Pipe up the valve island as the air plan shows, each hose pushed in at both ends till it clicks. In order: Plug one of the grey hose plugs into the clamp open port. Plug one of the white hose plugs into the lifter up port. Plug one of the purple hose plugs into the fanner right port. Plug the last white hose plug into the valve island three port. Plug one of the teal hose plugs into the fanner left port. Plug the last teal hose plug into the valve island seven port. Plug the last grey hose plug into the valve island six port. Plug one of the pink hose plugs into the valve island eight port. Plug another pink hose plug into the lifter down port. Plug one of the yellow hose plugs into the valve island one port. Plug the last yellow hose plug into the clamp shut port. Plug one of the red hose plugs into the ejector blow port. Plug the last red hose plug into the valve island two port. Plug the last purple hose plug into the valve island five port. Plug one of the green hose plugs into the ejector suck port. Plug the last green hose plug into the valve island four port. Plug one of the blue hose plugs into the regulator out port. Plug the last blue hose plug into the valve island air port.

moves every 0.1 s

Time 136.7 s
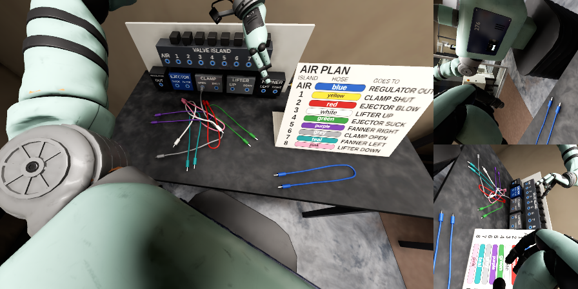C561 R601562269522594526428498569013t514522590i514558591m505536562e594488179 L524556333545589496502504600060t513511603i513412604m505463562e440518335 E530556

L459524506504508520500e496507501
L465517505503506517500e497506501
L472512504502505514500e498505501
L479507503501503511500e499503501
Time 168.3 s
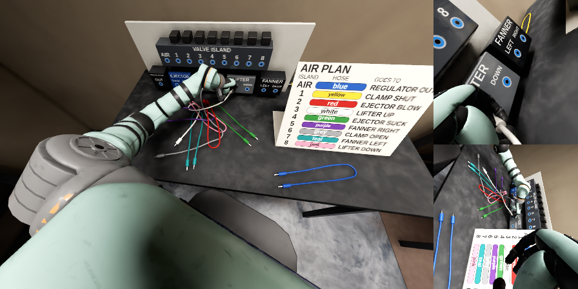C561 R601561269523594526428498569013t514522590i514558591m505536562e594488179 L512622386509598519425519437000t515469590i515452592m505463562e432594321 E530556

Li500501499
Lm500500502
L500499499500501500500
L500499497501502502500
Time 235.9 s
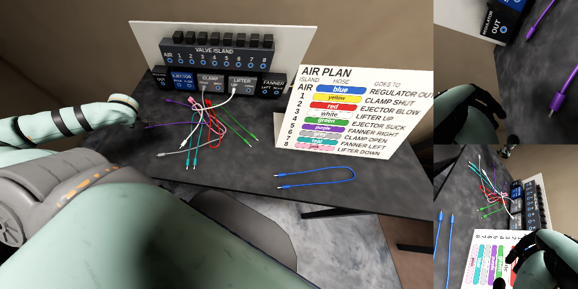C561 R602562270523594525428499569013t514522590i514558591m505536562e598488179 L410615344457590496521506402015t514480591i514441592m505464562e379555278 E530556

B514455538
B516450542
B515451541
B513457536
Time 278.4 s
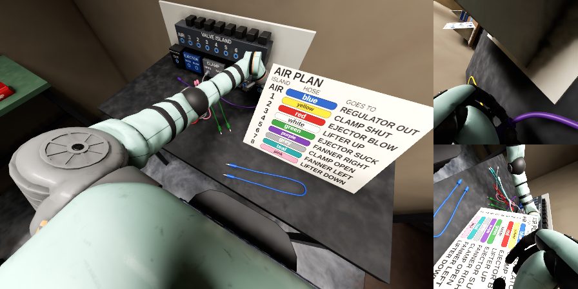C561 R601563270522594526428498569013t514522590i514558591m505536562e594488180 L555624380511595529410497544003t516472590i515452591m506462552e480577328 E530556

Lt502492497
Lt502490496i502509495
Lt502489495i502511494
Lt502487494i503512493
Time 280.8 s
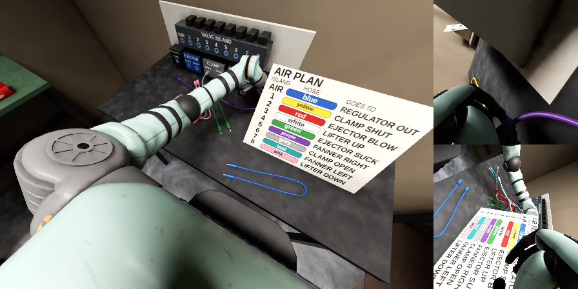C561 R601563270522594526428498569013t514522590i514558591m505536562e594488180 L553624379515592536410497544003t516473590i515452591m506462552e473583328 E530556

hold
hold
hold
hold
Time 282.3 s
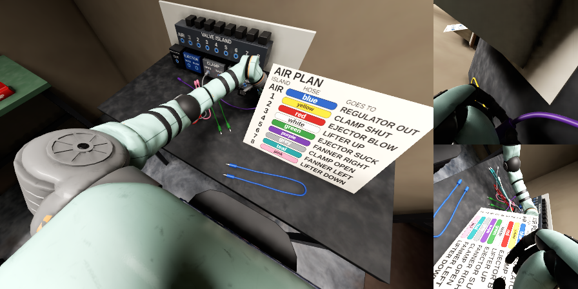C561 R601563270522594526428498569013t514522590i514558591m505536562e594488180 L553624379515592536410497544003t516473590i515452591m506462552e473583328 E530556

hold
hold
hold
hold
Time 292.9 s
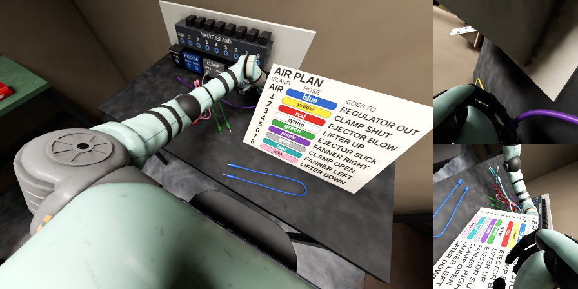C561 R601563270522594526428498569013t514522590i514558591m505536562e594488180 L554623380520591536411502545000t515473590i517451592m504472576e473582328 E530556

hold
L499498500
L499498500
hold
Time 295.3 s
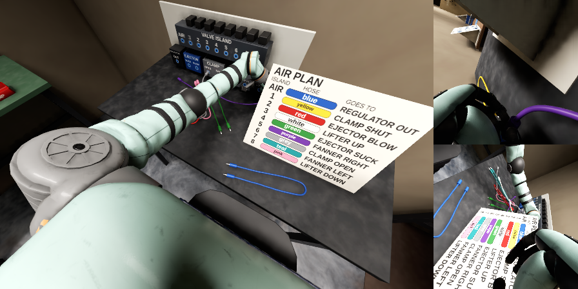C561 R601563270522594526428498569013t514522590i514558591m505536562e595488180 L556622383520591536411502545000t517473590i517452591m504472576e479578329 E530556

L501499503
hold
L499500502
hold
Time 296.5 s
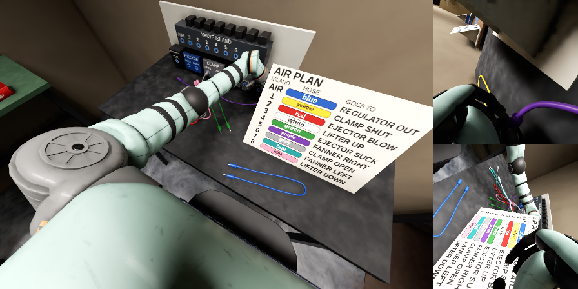C561 R601563270522594526428498569013t514522590i514558591m505536562e594488180 L557622384520591536411502545001t516475590i517450590m504472576e480576328 E530556

Lt500504500i500495500m500499498
Lt499504500i499492501m500497495
Lt498503500i498494501m501494491
Lm501494491
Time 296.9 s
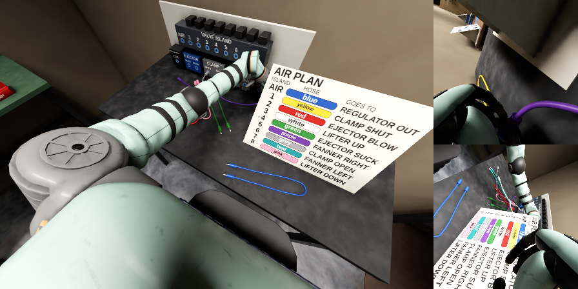C561 R601563270522594526428498569013t514522590i514558591m505536562e594488180 L557622384520591536411502545011t515479590i515443591m505468568e480577328 E530556

Lm500496496
Lm500498498
Lm500498498
L499499498500501500500
L498500497501502500500
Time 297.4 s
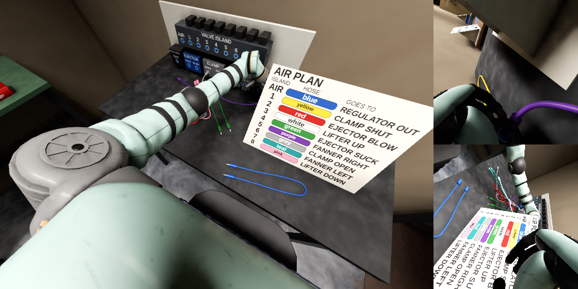C561 R601563270522594526428498569013t514522590i514558591m505536562e594488180 L557622384520591536411502545013t515479590i515443591m505464563e480577328 E530556

L497501496501504500500
L496501496500504500500
L497501496500504500500
L497501496501504500500
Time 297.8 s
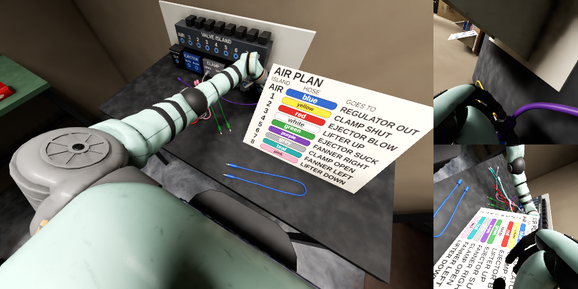C561 R601563270522594526428498569013t514522590i514558591m505536562e594488180 L556623382522591535414501551013t515479590i515443591m505464563e479577328 E530556

L498500496
L498499498500501500500
hold
hold
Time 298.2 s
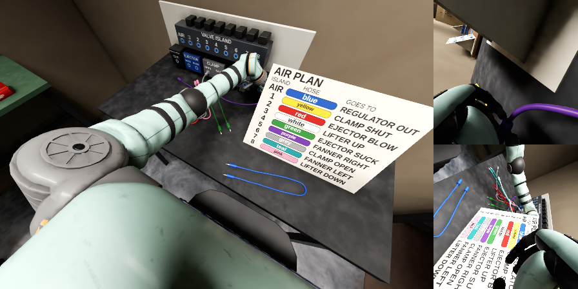C561 R601563270522594526428498569013t514522590i514558591m505536562e594488180 L556624382522591535415501553013t515479590i515443591m505464563e479578328 E530556

hold
Lt500495500i500505500
hold
Li500505500
Li500505500
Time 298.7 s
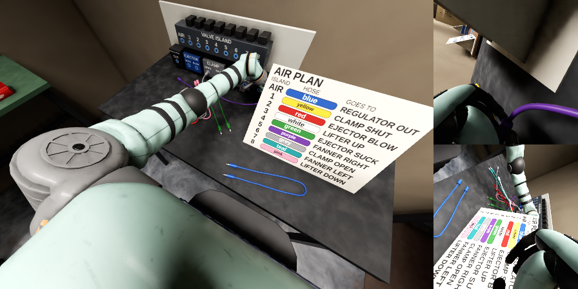C561 R601563270522594526428498569013t514522590i514558591m505536562e594488180 L556624382522591535415501553007t515475590i515448592m505464563e479577328 E530556

Lt500498500i501505500
Lt500503500i501505500
Li501505500
Lt500497498i500503498m500500499
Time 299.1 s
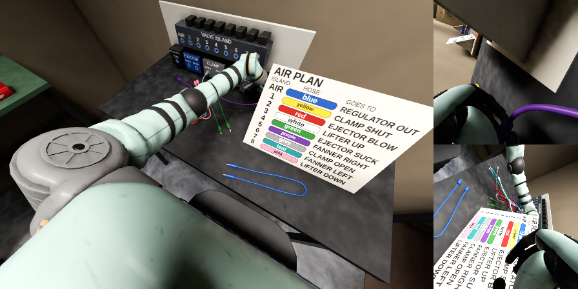C561 R601563270522594526428498569013t514522590i514558591m505536562e594488180 L556624382522591535415501553006t514477590i516452592m505464563e479577328 E530556

Lt501490496i501507495m500500497
Lt501488495i502509493
Lm500500497
Lt501489496i502510495m500500497
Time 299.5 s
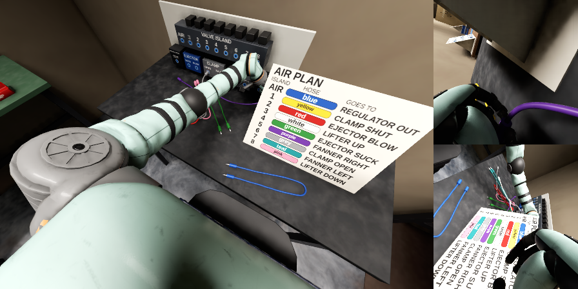C561 R601563269522594526428498569013t514522590i514558591m505536562e594488179 L556624382522591535415501553001t515472589i517453590m505464559e479577328 E530556

hold
Lt501489496i501511494m500500497
hold
Lt502488495i503512493m500500497
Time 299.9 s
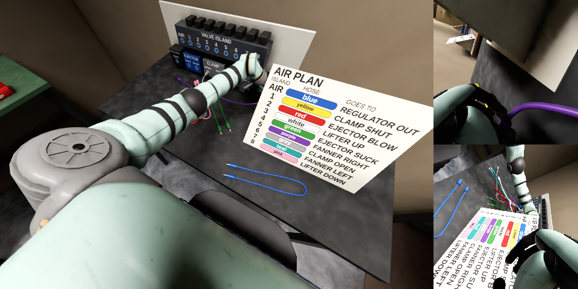C561 R601563270522594526428498569013t514522590i514558591m505536562e594488180 L555624382522591535415501553001t514472590i517453591m505464556e479578328 E530556

Lt502487494i502513492
Li502513492m500500498
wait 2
Lm500499499
hold
L499497498
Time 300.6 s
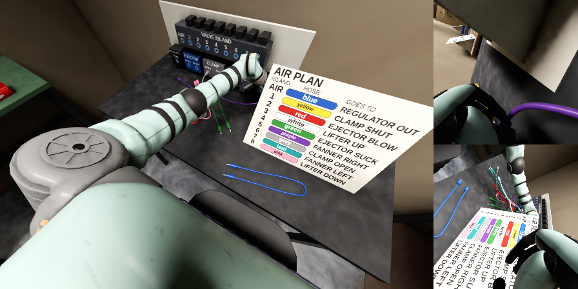C561 R601563270522594526428498569013t514522590i514558591m505536562e594488180 L556624382522591535415501553001t515472590i516454591m505463553e479578328 E530556

L498496498
hold
hold
Lt502486493
L499497499
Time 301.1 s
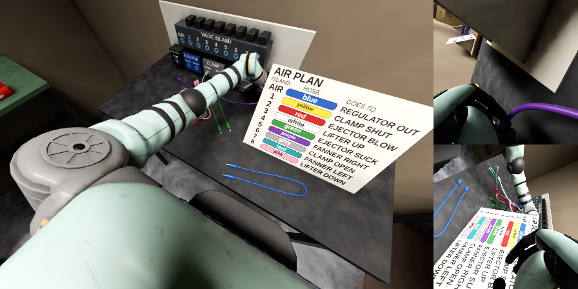C561 R601563269522594526428498569013t514522590i514558591m505536562e594488179 L555624381522591535415501553001t515472590i516454592m505463553e478578328 E530556

L499497500i503514491
L500496500t502486493
L500496501
L500496502
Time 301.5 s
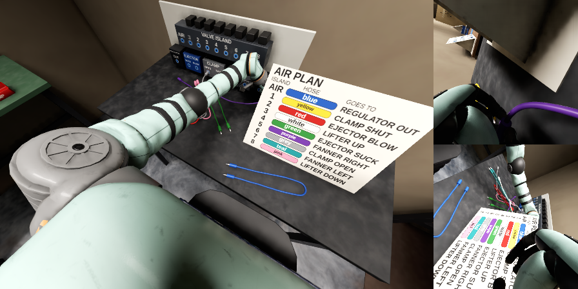C561 R601563270522594526428498569013t514522590i514558591m505536562e594488180 L556624382522591535415501553001t515472590i516454591m505463553e479577328 E530556

L500496502
L501496502
L501497503
L501497504
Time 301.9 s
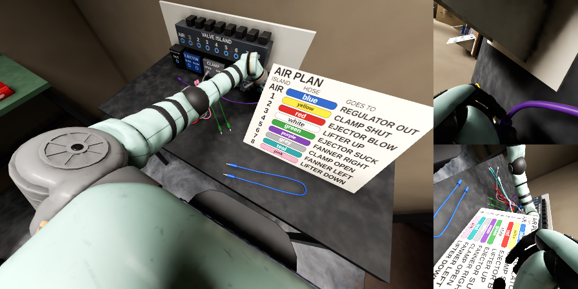C561 R601563270523594526428498569013t514522590i514558591m505536562e595488180 L556624383523591535415501553001t516472590i516454591m505463553e481576329 E530556

L501496504
L501496504
hold
hold
hold
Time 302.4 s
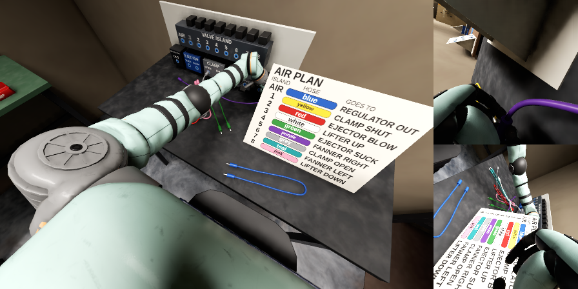C561 R601563270523594526428498569013t514522590i514558591m505536562e595488181 L557624383523591535415501553001t517471589i516454591m505463553e482575329 E530556

hold
L501497503
L501498503
hold
L500498503
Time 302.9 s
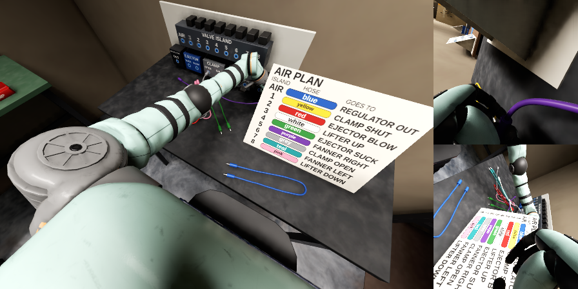C561 R601563270523594526428498569013t514522590i514558591m505536562e595489181 L557624384523591535415501553000t517471589i516454591m505463553e483574329 E530556

hold
hold
hold
L501498503
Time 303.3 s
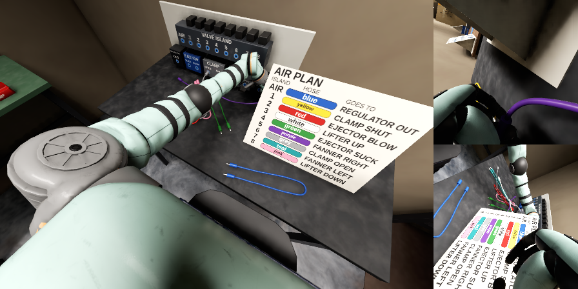C561 R601563270522594526428498569013t514522590i514558591m505536562e595489181 L557624384523591535415501553000t517471589i516454591m505463553e483574329 E530556

hold
L501496503
L501494502t499487494i502512493
hold
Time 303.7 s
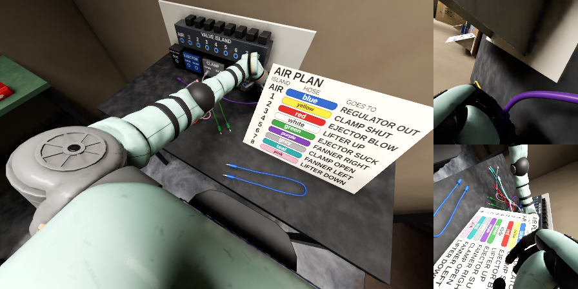C561 R601563269522594525428498569013t514522590i514558591m505536562e594488179 L557625384522591535415501553000t517467589i517459590m505463553e485572327 E530556

L499493499t500487493i503511493
L500493500t500486492i503513491
L500493501
hold
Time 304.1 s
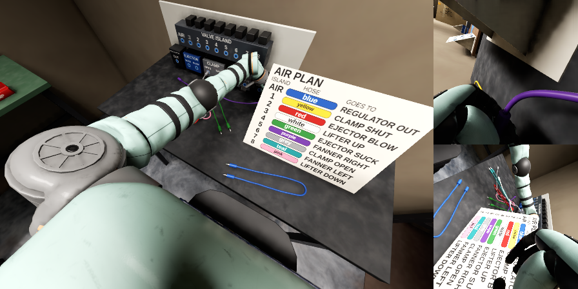C561 R601563270523594526428498569013t514522590i514558591m505536562e594488180 L558625385523591535415501553000t517467590i516459591m505463553e487570328 E530556

Lt500485491i503513490
hold
hold
L499493498t500487491i503511491
L498493497t499496496i501501496m500500502
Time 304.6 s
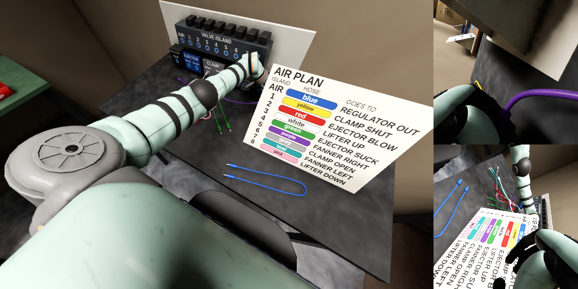C561 R601563270522594526428498569013t514522590i514558591m505536562e594488180 L558625385522591535415501553000t517467591i516459591m505463553e487570327 E530556

Lt498506499i499489500m500501506
L498493496t497510501i498486501m500501508
L496492493t497511502i498486501m500500507
L493494491t498508501i498492500m500499506
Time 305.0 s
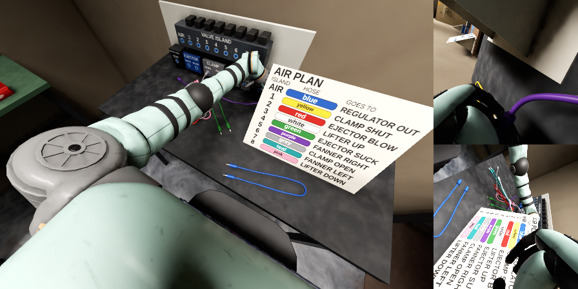C561 R601563269522594526428498569013t514522590i514558591m505536562e594488179 L557624384523591535415501553008t515476591i515446592m505464561e482574328 E530556

L493496490t499504499i499498500m500500502
L493497490499500500500t500500499
L493497492
L494497494i500501500
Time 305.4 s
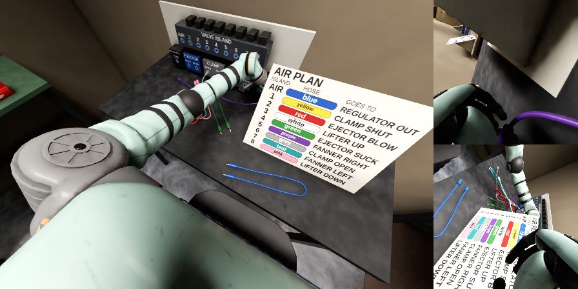C561 R601563270522594526428498569013t514522590i514558591m505536562e595488180 L554622380522591535415501552012t514478591i514444592m505464563e475579329 E530556

L497497495t500499500
hold
hold
hold
hold
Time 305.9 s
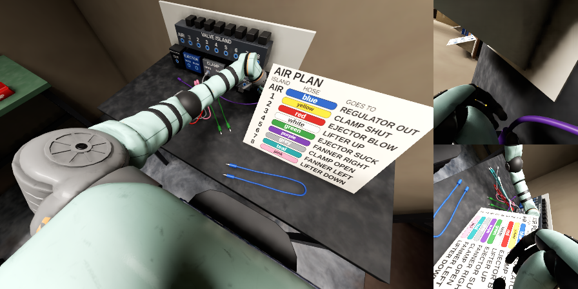C561 R601563270522594526428498569013t514522590i514558591m505536562e594488180 L554622379522591535415501553011t514477591i514444592m505464563e474580329 E530556

hold
L499499500
hold
L499498500
hold
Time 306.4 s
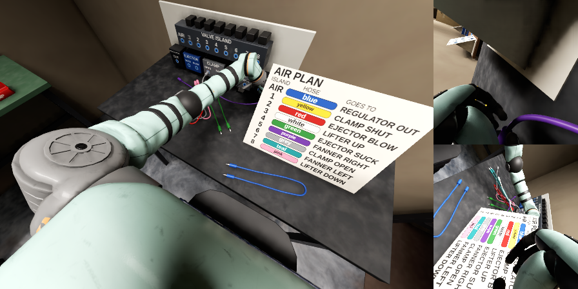C561 R601563270522594526428498569013t514522590i514558591m505536562e594488180 L554622380522591535415501553011t514477591i514444592m505464563e474580329 E530556

hold
hold
L499501498t501497500i501504500
L498502497t501496500i501505500
L498501498i501505500
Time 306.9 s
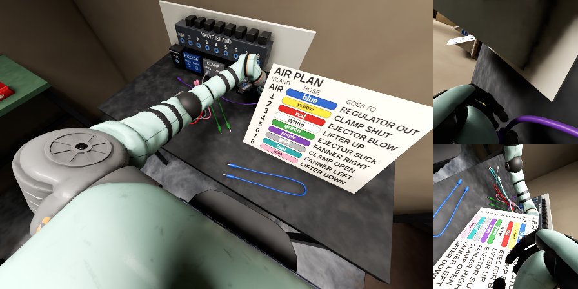C561 R601563270522594526428498569013t514522590i514558591m505536562e594488180 L554623379522591535415501553007t515475591i515447592m505464563e474581328 E530556

Lt500497500i500505500
Li500505500
Lt500498500i500503500
Lt500498500
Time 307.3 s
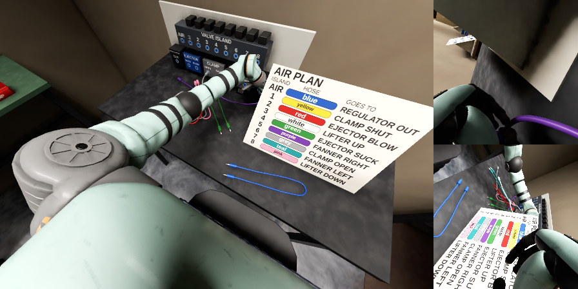C561 R601563270522594526428498569013t514522590i514558591m505536562e594488180 L554623379522591535415501553001t515472591i515453592m505464562e474581328 E530556

Lt500496500
Lt500500499
Lt500497498i501504498m500500499
Lt500497500i500501500m500499500
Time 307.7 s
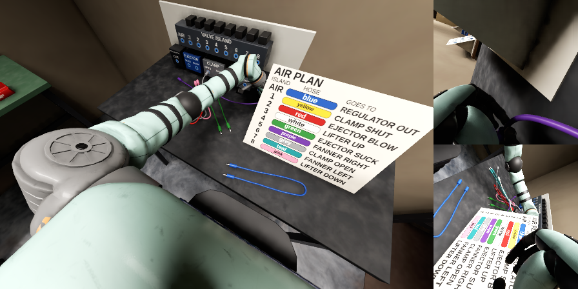C561 R601563270522594526428498569013t514522590i514558591m505536562e594488180 L554624379522591535415501553000t515471590i516454591m505464562e474581328 E530556

Lt500497499i500502499
Lt500494497i501505497m500500498
Lt500493496i501507496
Lt500494497i501506497m500500497
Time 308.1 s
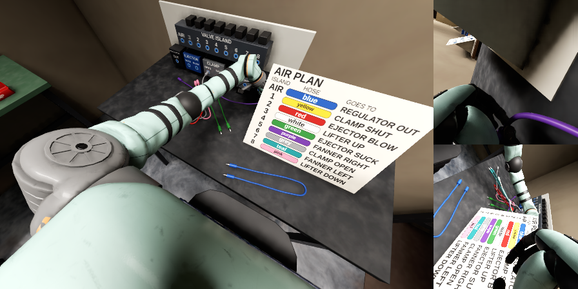C561 R601563270522594526428498569013t514522590i514558591m505536562e594488180 L554624379522591535415501553000t515470590i516454591m506463560e474581328 E530556

Li501505498m500500497
Lt500495498
Lm500500497
Li501504498
L500498499t500496498m500500497
hold
L499498499i500503499
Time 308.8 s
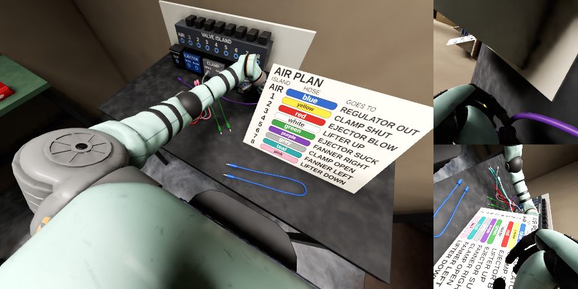C561 R601563270522594526428498569013t514522590i514558591m505536562e594488180 L554623379522591535415501553000t515470590i516454592m506463555e474580328 E530556

Lt500497499
Lm500500501
L500498500
Lm500500502
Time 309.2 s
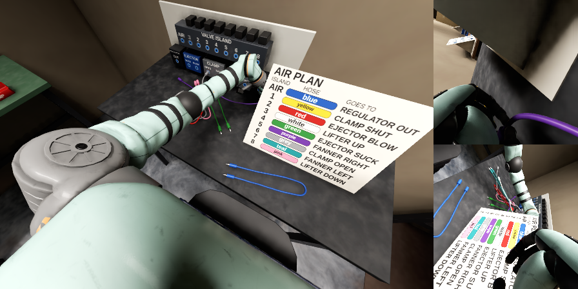C561 R601563270522594526428498569013t514522590i514558591m505536562e595488180 L554623379522591535415501553000t515470591i516454592m506463555e475580328 E530556

L500498500i500502499
L501498501m500500502
L501498502t499498499
hold
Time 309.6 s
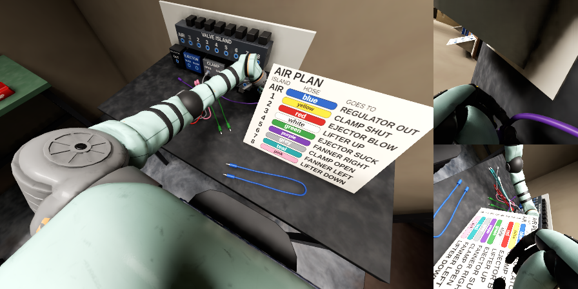C561 R601563270523594526428498569013t514522590i514558591m505536562e595488180 L555623380522591534415501553000t515470591i516454592m506463557e476580329 E530556

L501498502t499497499
Lt500496498i501503498
L501498503t500495498m500500499
Li501504498m500500498
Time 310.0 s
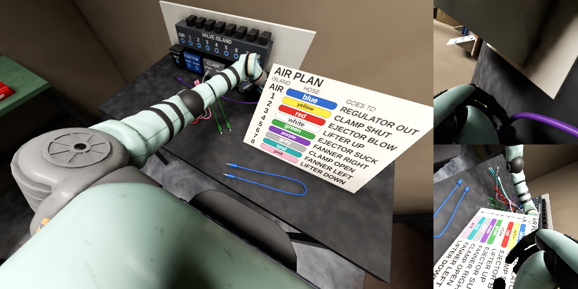C561 R601563270523594526428498569013t514522590i514558591m505536562e595488180 L555623380522591535415501553000t516470590i516454591m506463557e477579329 E530556

L501498503t500494498i501505498
L501499503t500493498i501506498m500500498
L502499503m500500498
L502498503
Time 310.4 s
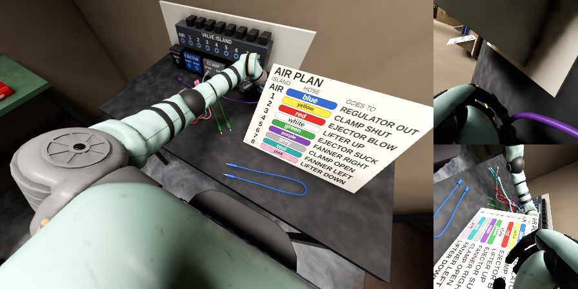C561 R601563270523594526428498569013t514522590i514558591m505536562e595488181 L555623381522591535415501553000t516470590i517455591m506463554e478578329 E530556

Lm500499498
Lt499494498i499505498
Lt499495498i499504498
hold
hold
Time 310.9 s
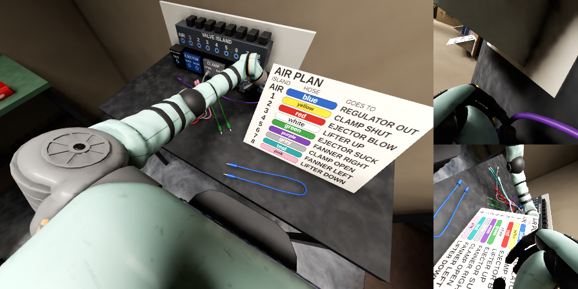C561 R601563270523594526428498569013t514522590i514558591m505536562e595489181 L556623381522591535415501553000t516470590i516455591m506462553e478578329 E530556

L500498502t500493498i501505498
L499498501
L499498500t500493497
L499498500i501506497
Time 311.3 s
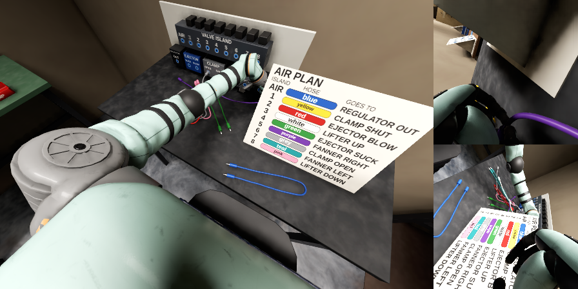C561 R601563270522594526428498569013t514522590i514558591m505536562e595488180 L555623381523591535415501553000t516470590i516454591m506462553e477579329 E530556

L499498500
hold
L499498499
L498498499
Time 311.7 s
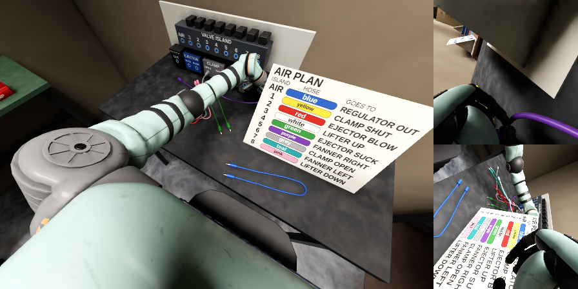C561 R601563270522594526428498569013t514522590i514558591m505536562e595488180 L555623380522591535415501553000t516470590i516455591m506462553e476579329 E530556

L498498499
L498498498
hold
Lt500495498i501504498
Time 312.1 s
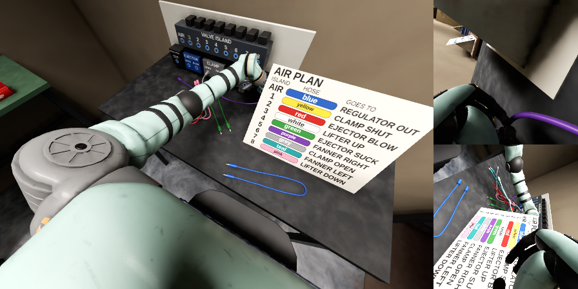C561 R601563270522594526428498569013t514522590i514558591m505536562e594488180 L554623380522591535415501553000t515470591i516454592m506462553e475580328 E530556

Lt499497499i500503499m500500501
Lm500500502
hold
Lm500500502
Lt500495498i501504498
Lt500493497i501506497
Lt500492496i501507496m500500499
Lm500500498
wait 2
Lm500500499
hold
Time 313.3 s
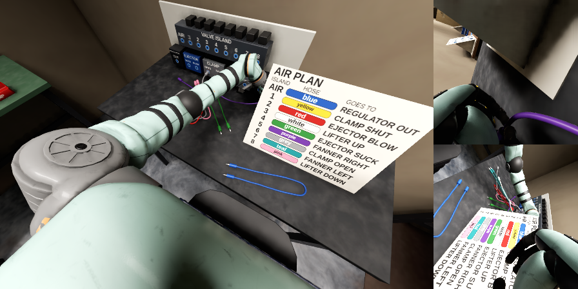C561 R601563270522594526428498569013t514522590i514558591m505536562e594488180 L554623380522591535415501553000t515470591i516454592m506462553e475580328 E530556

hold
L499498498
hold
L498498497
Lt501491495i502509495
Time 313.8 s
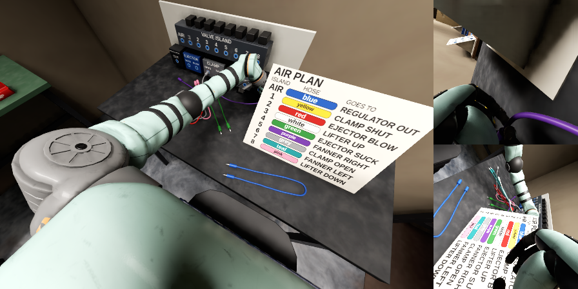C561 R601563270522594526428498569013t514522590i514558591m505536562e594488180 L554623379522591535415501553000t515470591i516454592m506462553e474580328 E530556

Lt501489494i502510494
L498498498t501487493i502511493
Lt501486492i502512492
Lt501485491i502514491
